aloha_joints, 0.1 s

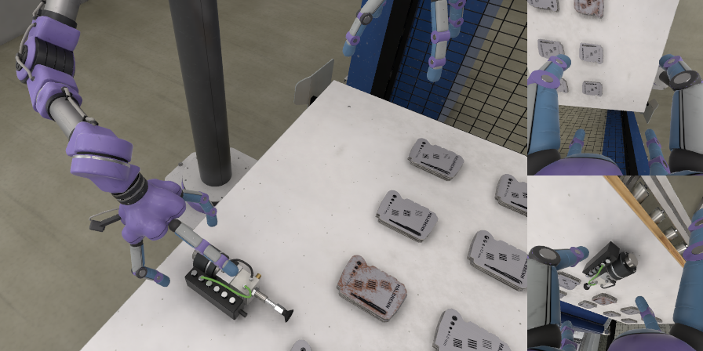R joints 18 45 80 89 -99 -75, 636 -538 265, 35 22 -91, -17 97 17, 130, tips 0 -75 179, 146 0 157, 0 75 179, -146 0 157. L joints 95 -23 13 131 136 -146, 735 -48 573, 0 0 -100, -47 -88 0, 195, tips 0 110 179, 110 0 179, 0 -110 179, -110 0 179. Camera 1048 -732 1007, -45 45 -77, 71 71 0
[1.654, -0.409, 0.222, 2.279, 2.382, -2.541, 1.00, 0.000, 0.110, 0.179, 0.110, 0.000, 0.179, 0.000, -0.110, 0.179, -0.110, 0.000, 0.179, 0.322, 0.791, 1.394, 1.552, -1.725, -1.304, 0.66, 0.000, -0.075, 0.179, 0.146, 0.000, 0.157, 0.000, 0.075, 0.179, -0.146, 0.000, 0.157]

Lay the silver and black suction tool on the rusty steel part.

[1.650, -0.409, 0.230, 2.274, 2.388, -2.545, 1.00, 0.000, 0.110, 0.179, 0.110, 0.000, 0.179, 0.000, -0.110, 0.179, -0.110, 0.000, 0.179, 0.522, 0.641, 1.221, 1.435, -1.909, -1.283, 0.67, 0.000, -0.075, 0.179, 0.146, 0.000, 0.157, 0.000, 0.074, 0.179, -0.146, 0.000, 0.157]
